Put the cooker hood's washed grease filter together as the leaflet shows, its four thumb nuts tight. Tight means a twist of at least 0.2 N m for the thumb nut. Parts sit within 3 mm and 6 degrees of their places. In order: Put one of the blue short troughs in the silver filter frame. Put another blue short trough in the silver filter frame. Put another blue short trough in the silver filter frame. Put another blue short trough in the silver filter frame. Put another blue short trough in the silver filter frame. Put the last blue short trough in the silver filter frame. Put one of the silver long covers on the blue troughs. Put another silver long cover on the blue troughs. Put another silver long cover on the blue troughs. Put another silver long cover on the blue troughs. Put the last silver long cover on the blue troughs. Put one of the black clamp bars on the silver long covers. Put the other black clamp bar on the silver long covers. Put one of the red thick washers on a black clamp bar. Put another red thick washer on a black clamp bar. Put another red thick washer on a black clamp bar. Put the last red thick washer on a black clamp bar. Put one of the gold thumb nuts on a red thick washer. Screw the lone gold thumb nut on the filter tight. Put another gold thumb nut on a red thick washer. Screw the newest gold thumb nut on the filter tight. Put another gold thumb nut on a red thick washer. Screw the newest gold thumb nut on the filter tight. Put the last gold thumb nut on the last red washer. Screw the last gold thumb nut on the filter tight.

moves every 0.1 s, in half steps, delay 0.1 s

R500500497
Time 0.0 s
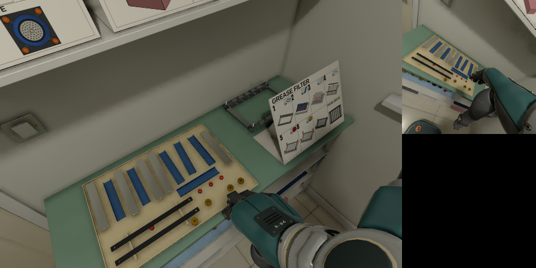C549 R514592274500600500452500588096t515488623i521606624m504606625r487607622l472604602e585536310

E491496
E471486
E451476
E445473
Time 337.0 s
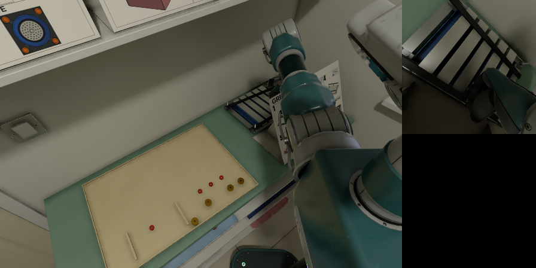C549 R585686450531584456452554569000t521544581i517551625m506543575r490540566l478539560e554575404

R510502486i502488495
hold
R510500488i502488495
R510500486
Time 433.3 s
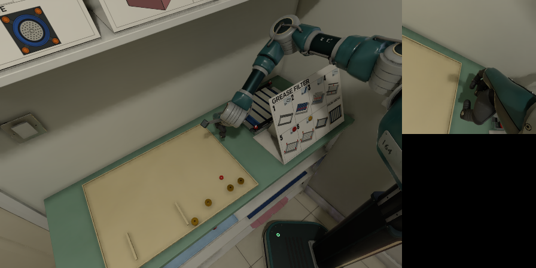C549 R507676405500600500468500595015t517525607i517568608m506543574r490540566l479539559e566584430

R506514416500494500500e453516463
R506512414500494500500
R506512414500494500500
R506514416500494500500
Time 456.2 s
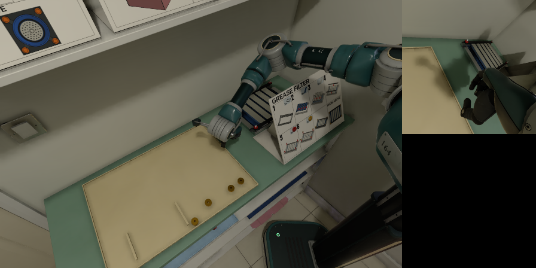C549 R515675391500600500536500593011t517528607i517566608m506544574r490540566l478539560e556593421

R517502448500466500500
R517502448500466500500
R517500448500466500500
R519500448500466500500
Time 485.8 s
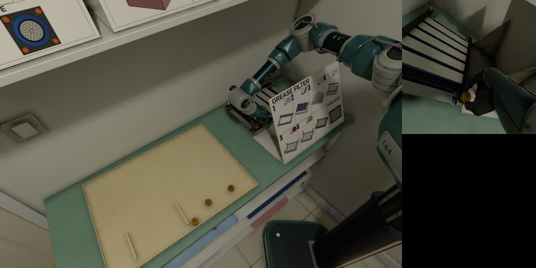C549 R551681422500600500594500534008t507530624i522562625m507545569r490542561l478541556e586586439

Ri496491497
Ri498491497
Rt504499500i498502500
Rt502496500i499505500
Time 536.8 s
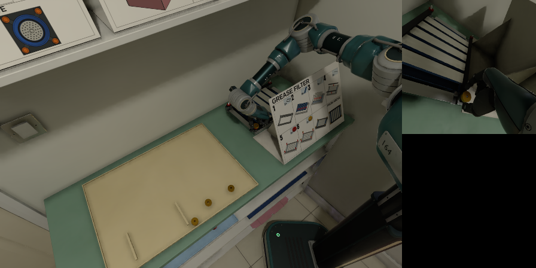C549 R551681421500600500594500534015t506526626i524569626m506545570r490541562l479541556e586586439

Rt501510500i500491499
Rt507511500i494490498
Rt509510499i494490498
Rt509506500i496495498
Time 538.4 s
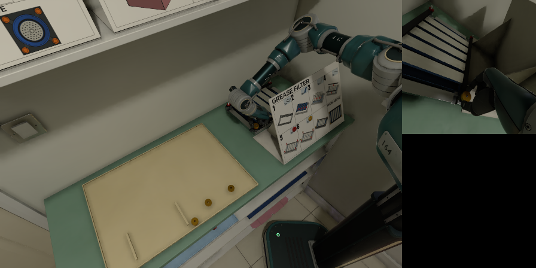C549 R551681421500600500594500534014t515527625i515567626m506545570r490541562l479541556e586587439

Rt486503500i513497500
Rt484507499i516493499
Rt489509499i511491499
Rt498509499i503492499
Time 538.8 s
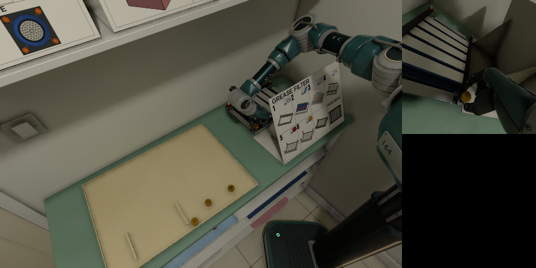C549 R551681421500600500594500534013t503527625i527567626m506545570r490541562l479541556e586586439

Rt505510500i496490499
Rt509510499i494490498
Rt509506500i495494499
Rt509505500
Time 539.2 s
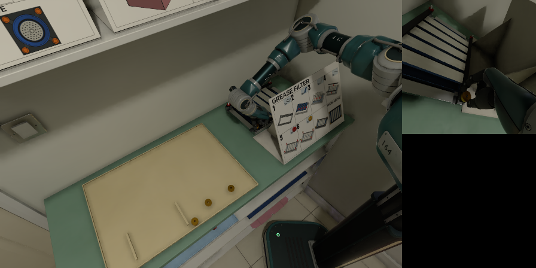C549 R551681421500600500594500534001t500536625i529557625m506545570r490541562l479541556e586586439

Rt509505499i495496498
Rt510505499i494496498
Rt512505498i493496497
Rt513506498i493496497
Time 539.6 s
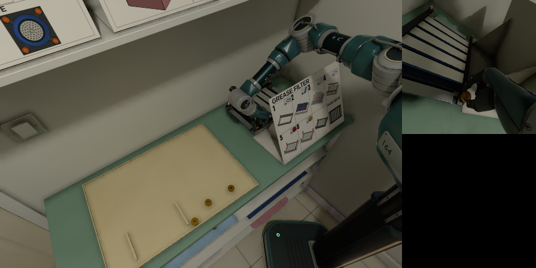C549 R551681422500600500594500534003t502534624i526559625m506545570r490541562l479541556e586586439

Rt514507498i494495498
Rt514508498i495494498
Rt513509498
Rt509498500i497503500
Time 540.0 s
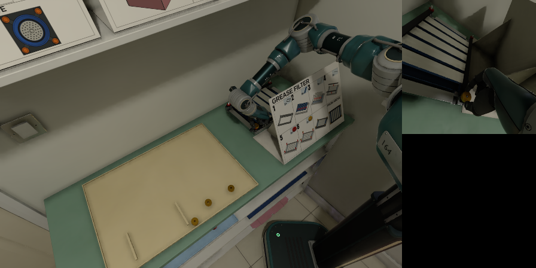C549 R551682422500600500594500534009t507530624i518563625m506545570r490541562l479541556e586587439

Rt508496500i498506500
Rt505496500i498506500
Rt497498500i503503500
Rt489501500i511499500
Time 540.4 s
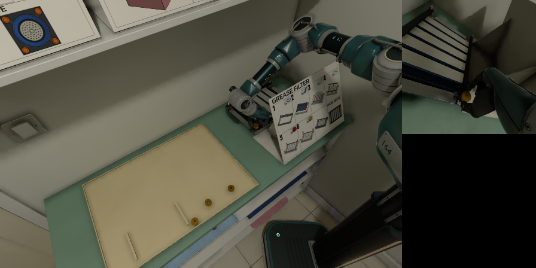C549 R551681421500600500594500534016t516526624i515569625m506545570r490541562l479541556e586587439

Rt484506500i515494500
Rt486508500i514492500
Rt494509500i506492500
Rt503510500i498491499
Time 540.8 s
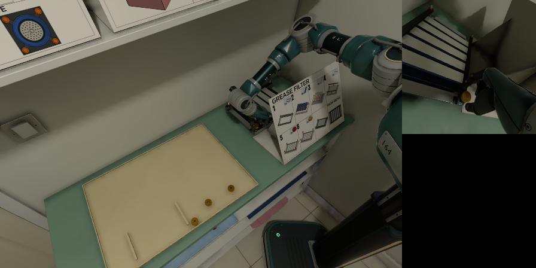C549 R551681421500600500594500534010t500529625i530565626m506545570r490541562l479541556e586586439

Rt508511500i493490498
Rt510507500
Ri496495498
Rt510505500i496495498
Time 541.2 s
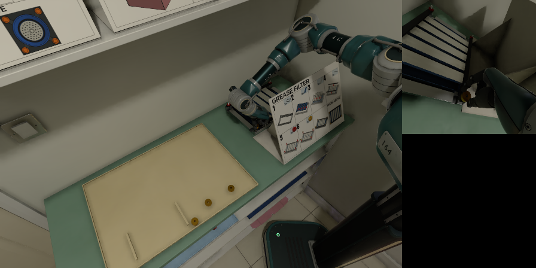C549 R551681421500600500594500534001t500535625i528558625m506545570r490541562l479541556e586586439

Rt511505499i495496498
Rt512505499i494496498
Rt514506498i493496497
Rt514507498i493495498
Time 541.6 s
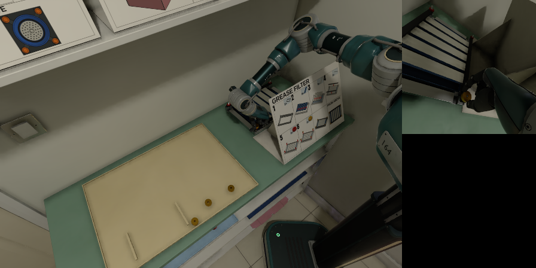C549 R551682422500600500594500534005t502533625i525560625m506545570r490541562l479541556e586586439

Rt512509498i493495498
Rt511510498
Rt507510498
Rt506505498i499497499
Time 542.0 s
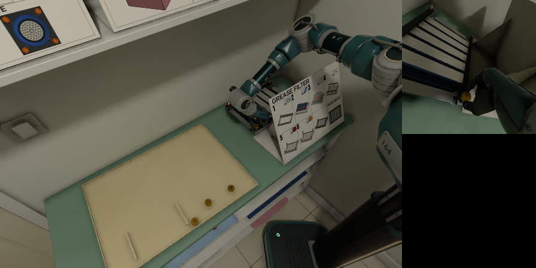C549 R551681421500600500594500534010t510529625i517564625m506545570r490541562l479541556e586586439

Rt506498500i498504500
Rt506495500i498507500
hold
Ri500503500
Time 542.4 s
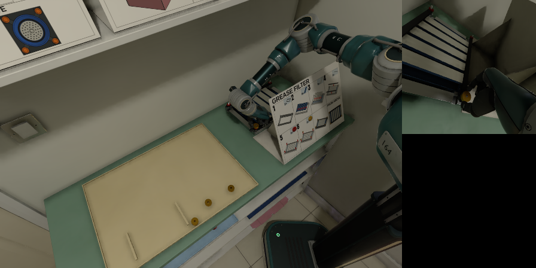C549 R551681421500600500594500534016t515526625i515569625m506545570r490541562l479541556e586587439

Rt500499500i501501500
Rt499500500
Rt500500499i499500500
Ri500499500m500500502r500500502l500499501
Ri500499500r500499504l500498503
Rt500498500i500501500m500500502r500499503
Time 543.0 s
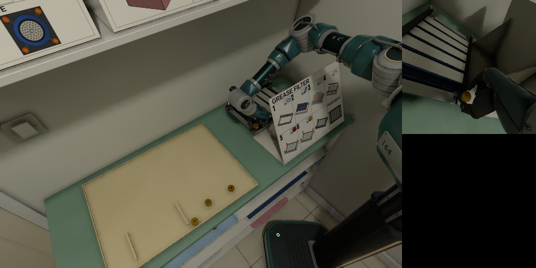C549 R551681421500600500594500534018t515524624i515570626m506545571r490541563l479540556e586586439

Rt500497501m500500502r500500502l500499503
R502500498
Rt500499500
R502502498m500499501
hold
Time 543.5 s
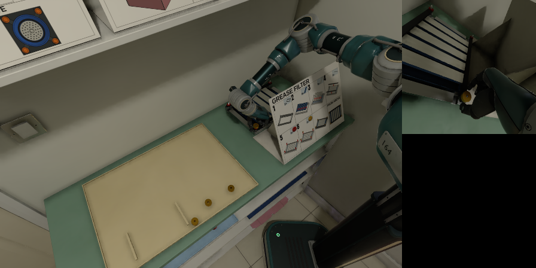C549 R551682421500600500594500534021t515522625i515572626m506544573r490540566l479539560e586587439

Rm500499501
R502500498
hold
R502500498
R502500498
hold
R502500496
hold
R502500498
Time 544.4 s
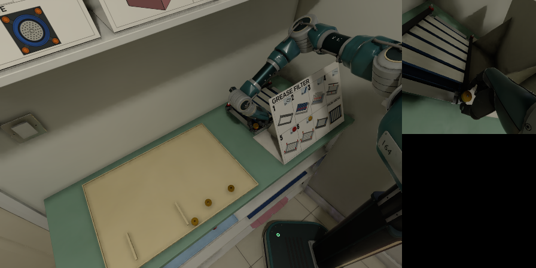C549 R551682421500600500594500534020t515522624i515572626m506543574r490540566l479539560e586587438

R502502500
hold
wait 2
R502496498
hold
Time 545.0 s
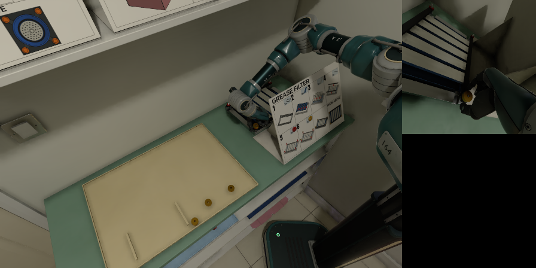C549 R551683422500600500594500534020t515522624i515572626m506543574r490540566l479539560e586587438

R502494498
hold
R502494498
hold
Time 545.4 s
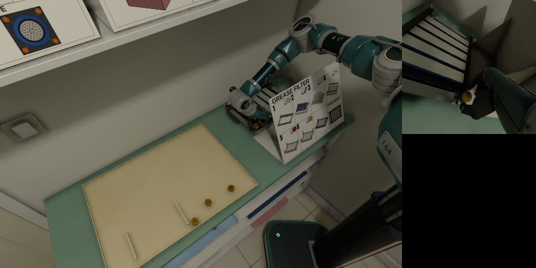C549 R551682422500600500594500534020t515522624i515572626m506543574r490540566l479539560e586587439

hold
hold
R502498498t500505500i500494500
hold
Ri500494500
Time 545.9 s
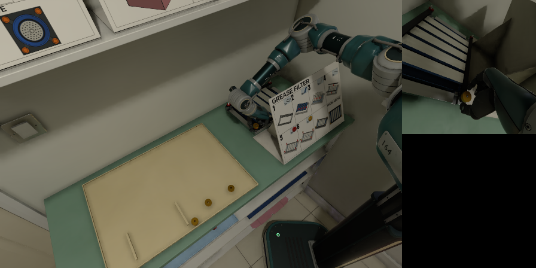C549 R551682422500600500594500534019t515523624i515571626m506543574r490540566l479539560e586587439

Rt499504500i500494500
Ri500494500
Rt500502500i500496499
Rt501506498i501493497m500500499r500500499l500500498
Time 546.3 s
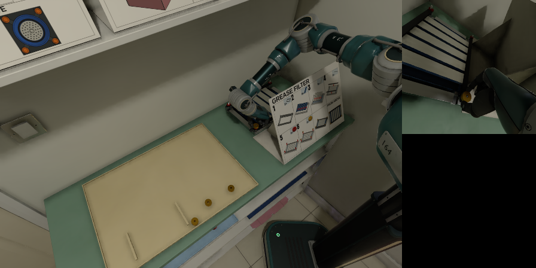C549 R551682422500600500594500534012t515527625i515565626m506543574r490540566l479539560e586587439

Rt501510497i502489496m500500497r500500497l501500497
Rt501511497i502488496
Rt501511497m500500497r500500497l501501497
Rt501511497i502488496m500500497r500500497
Rm500500497l500500498
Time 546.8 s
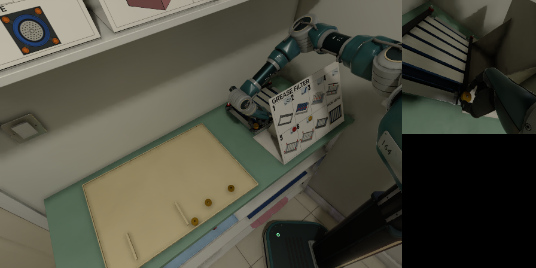C549 R551682422500600500594500534011t515528624i515564625m507543571r490540562l479540556e586587439

Rt501512497i502487496m500500497r500500497l500500498
Rm500500497l500500498
Rm500500497r500501497l500501498
Rm500500497l500501498
hold
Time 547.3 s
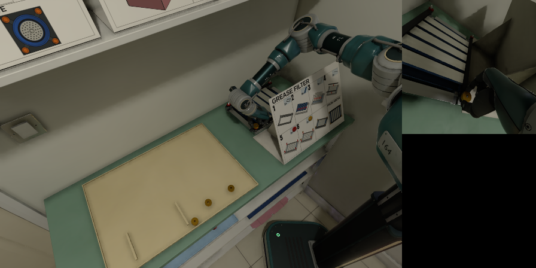C549 R551682422500600500594500534011t516528624i516564625m507544566r490540559l479540553e586587439

Rm500501498r500501498l500501499
hold
hold
Rm500501499r500501499l500501499
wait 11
R502498496500506500500
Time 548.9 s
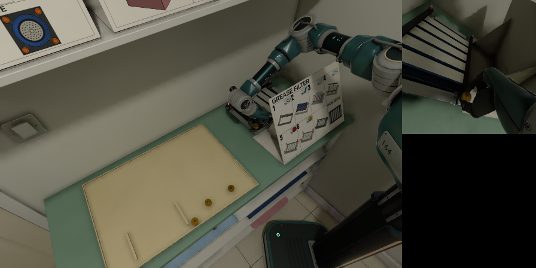C549 R551682422500600500594500534012t516528624i516564625m507545563r490542556l478542551e586587439

R502498496500520500500
R502498498500528500500
R502498498500532500500
R502498496500532500500t502510498i501489497r499501500
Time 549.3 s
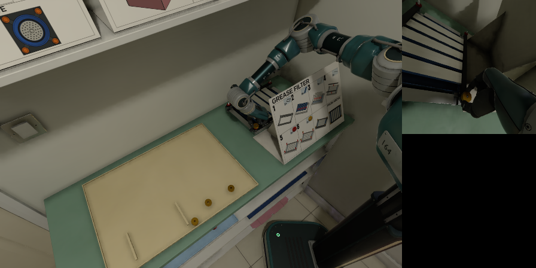C549 R551682422500600500598500520011t514528624i516564625m507545563r490542556l478542551e586587439

R502498498500532500500t503511498i501488497
R502498498500526500500t503512497
R502498498500518500500i501487496
R500498498500514502500t504512497
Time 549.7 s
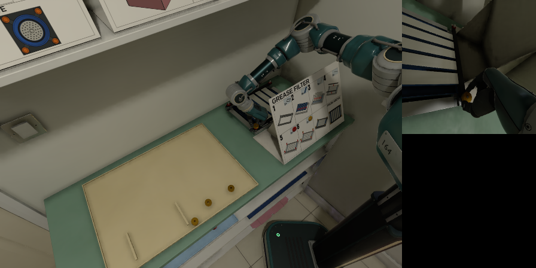C549 R551682422501600500600499499011t514528624i516564625m507545563r490543556l478542551e587587439

R500498498500512502500
R502498498500510500500
R502498498500510500500
R502498498500510500500
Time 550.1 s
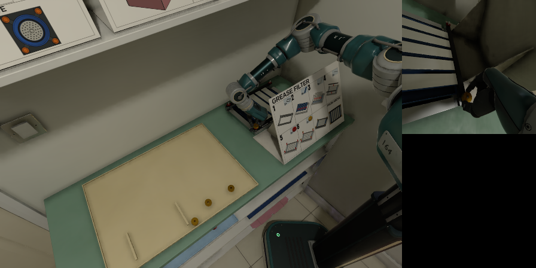C549 R551682422500600500600500491011t513528624i516563625m507545563r490543556l478542551e588587439

R502498498500512500500
R502498498500512500500t506512497
R502498498500496500500
hold
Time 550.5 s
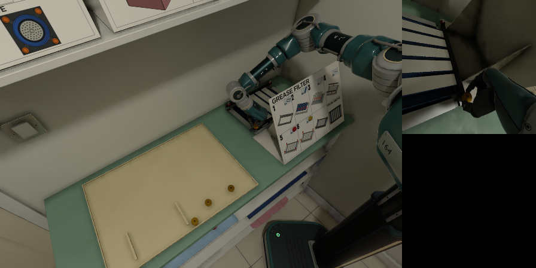C549 R551682422501600500599499484011t513528624i516563625m507545563r490543556l478542551e588587439

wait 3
Rt503506499i500494499
Rt501500500i500499500
Rt500499500i500501500
Rt500498500i500501500
Rt500498500i500502500
Rt500497500i500503500
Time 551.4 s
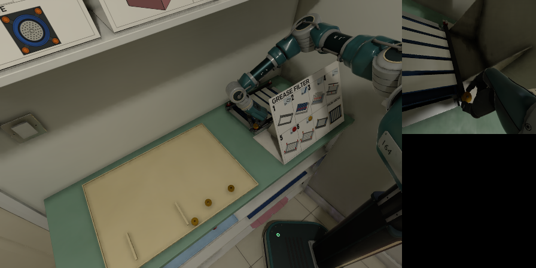C549 R551682422501600499599499488014t514526624i515565626m507545563r490543556l478542551e588587439

Rt501497500i500505500m500499504r500498504l500498503
Rt501497500m500498507r500499503l500499503
Rm500498507r500498507l500499503
Rm500500506r500500504l501498504
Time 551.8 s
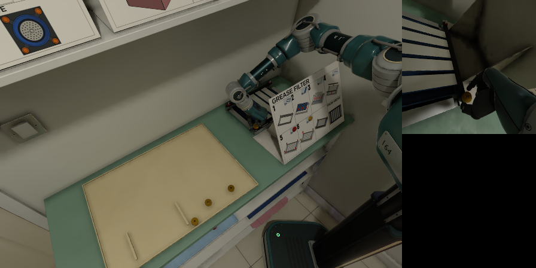C549 R551682422501600499599499488019t514523624i515570626m507544568r490542559l478541553e588587439

Rm500500505r500500504
Rr500500502l501499503
Rr500500502
Rr500500502l500500502
hold
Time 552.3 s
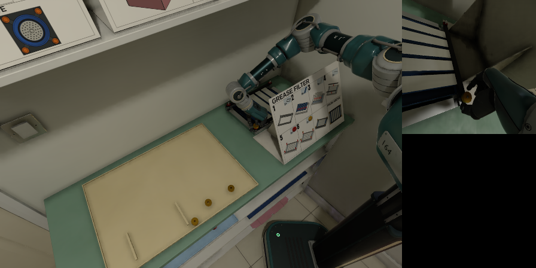C549 R551682422501600499599499488019t514522624i515571626m507543574r490541565l479539558e588587439

Rr500499501l500500502
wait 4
R502500498500490500500
R502500498500474500500
R502498496500462500500
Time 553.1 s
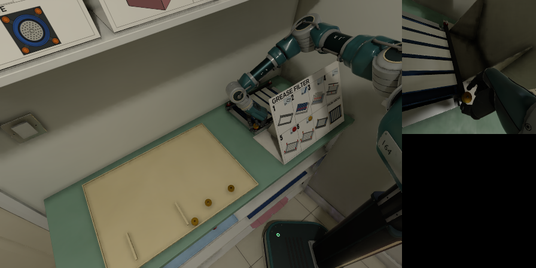C549 R551682422501600499600499490019t514522624i515571626m507543574r490540566l478539560e588587439

R500498494500458500500
R500498496500458500500
R502500496500458500500
R502500498500468502500
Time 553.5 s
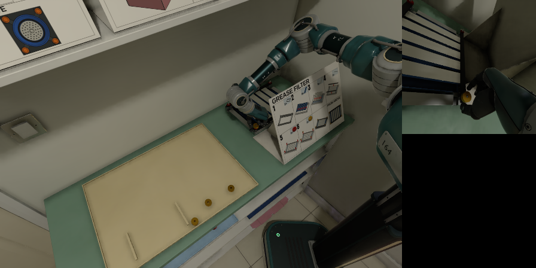C549 R551682422501600499598499520019t514522624i515571626m507543574r490540566l478539560e587587439

R502498498502484502500
R502498498502496500500
hold
hold
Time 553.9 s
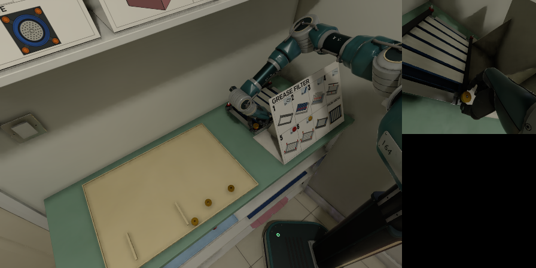C549 R551682422500600500594500534019t514522624i515571626m507543574r490540566l478539560e587587439

R502498500
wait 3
Rt501505500i500495500
hold
Ri500494500
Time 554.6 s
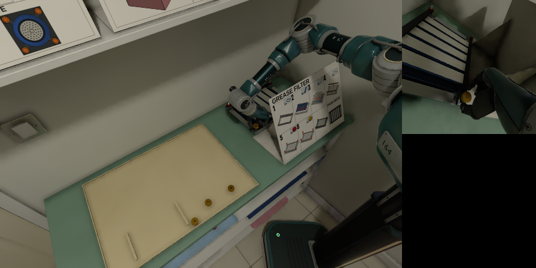C549 R551682422501600500594499534018t515523624i515570626m507543574r490540566l478539560e586587439

Rt500504500i500494500
Rt500499500i500494500
Rt500502500i500496499
Rt501507498i501493497m500500499r500500498l501500498
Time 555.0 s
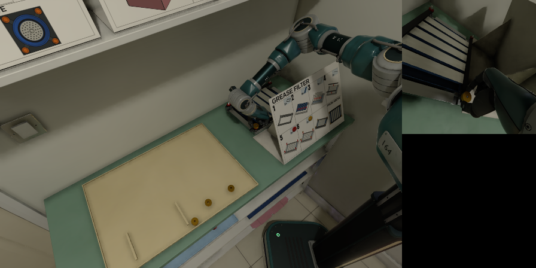C549 R551682422501600500594499534013t515526624i515564626m507543574r490540566l478539560e587587439

Rt501512497i502489496m500500497r500500497
Rl501500497
Rt501512497i502488496m500500497r500500497l501500497
Rm500500497r500500497
Rm500500497l500500498
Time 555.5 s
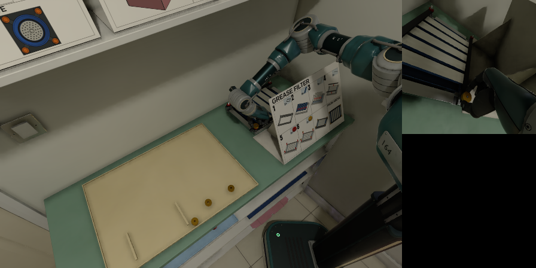C549 R551682422501600500594499534011t516528624i516563625m507543570r490540562l479539556e586587439

Rm500500497r500501497l500500498
hold
Ri501488497m500500497r500501497l500501498
hold
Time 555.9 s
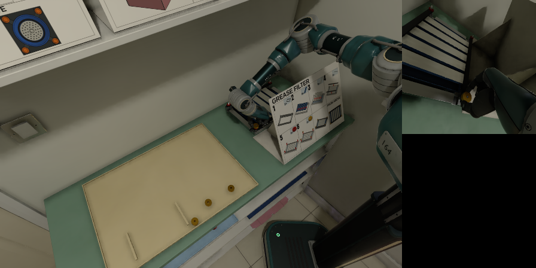C549 R551682422501600500594499534011t516528624i516563625m507543567r490541559l479539554e586587439

Rm500500497r500501498l500501498
hold
hold
Rm500501499r500501499l500501499
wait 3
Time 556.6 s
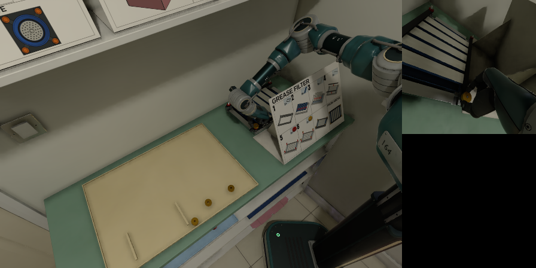C549 R551682422501600500594499534011t516528624i516563625m507544563r490542556l478541551e586587439

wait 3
R502498498500506500500
R502498498500514500500
R502498496500520500500
R502498498500522500500t501508499i501492498m500501500
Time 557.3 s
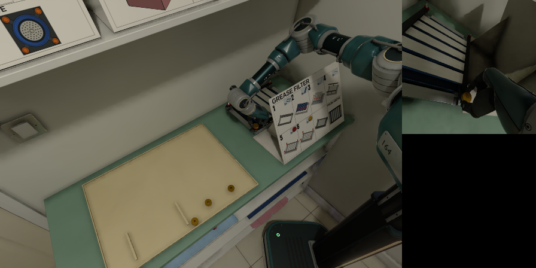C549 R551682422501600500596499528011t515528624i516563625m507544563r490542556l478541551e586587439

R502498498500522500500t501506499i500493498
R502498496500522502500t502507498i501492497
R502500498500522502500t502506499i501493498m500500501l500500501
R502500498500522500500t502508498i501492498
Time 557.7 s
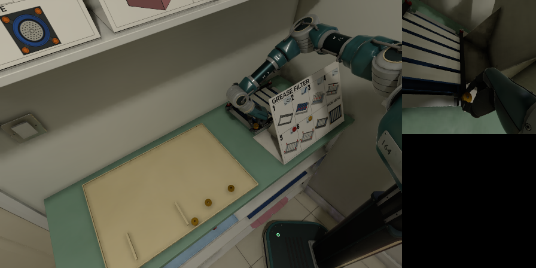C549 R551682422500600500599500512011t515528624i516563625m507545563r490542556l478541551e587587439

R502498496500522500500t502509498i500491498
R502498496500520500500t503510497i501490497m500500499l501500500
R502498498500514500500t503511497i501489496
R502498498500510500500t503512497i501488496
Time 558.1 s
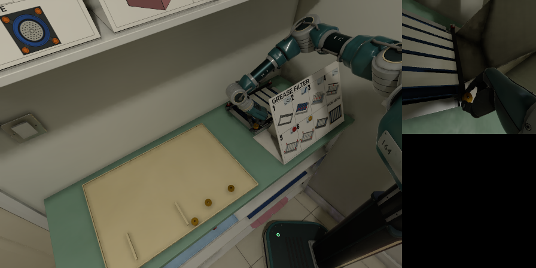C549 R551682423501600500600499497011t514528624i516563625m507545563r490543556l478541552e588587439

R502498498500508500500l500500499
R502498498500498500500t504512497
R502498496t505512497
hold
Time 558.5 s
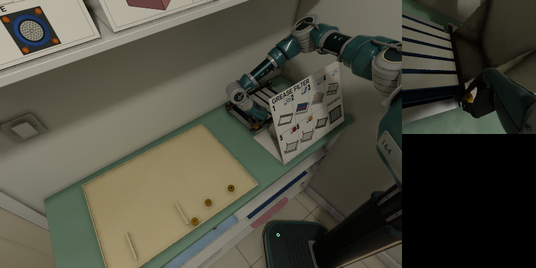C549 R551682423501600500600499495010t513528624i515562625m507545563r490543556l478541551e588587439

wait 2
Rt503508498i501493498
Rt501502500i500498500
Rt500499500i500501500
Rt500499500i500501500
Rt500498500i500502500
Rt500498500i500502500
Rt501496500i500506500m500499503r500499502l500499501
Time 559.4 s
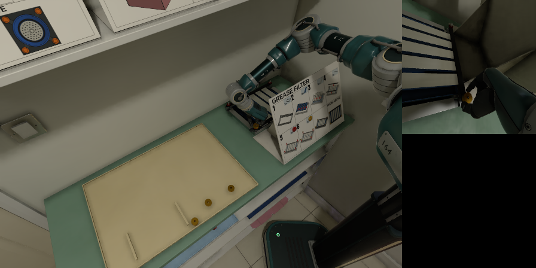C549 R551682422501600500600499496014t514526624i515565625m507545563r490543556l478541551e588587439

Rt501497500m500498507r500497503l501498505
Rm499498507r500498506l500499504
Rm499499507r500499504l500499503
Rm499501505r500500503l501499504
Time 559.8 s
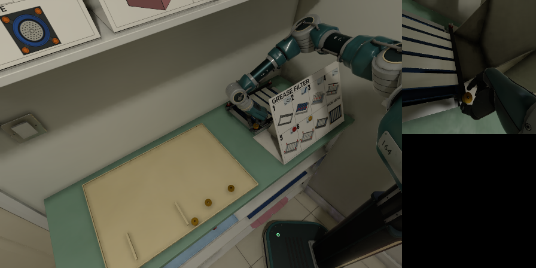C549 R551682422501600500600499496019t514523624i515570625m506543569r490540561l478540555e588587439

Rm500500502r500500502l501499504
Rm500501502r500500502l501500504
Rr500500502l500500502
Rr500500502
Rr500500502
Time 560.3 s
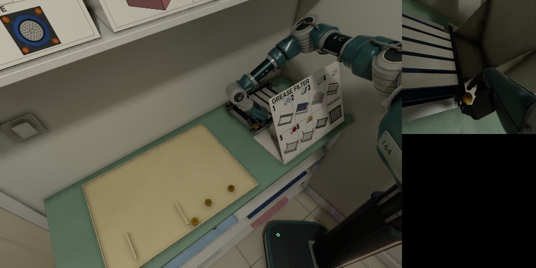C549 R551682422501600500600499496020t514522624i516571625m506544574r490540565l479539559e588587439

hold
hold
Rt501500500
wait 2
R500500494
R498502490
R498504490
R500504494
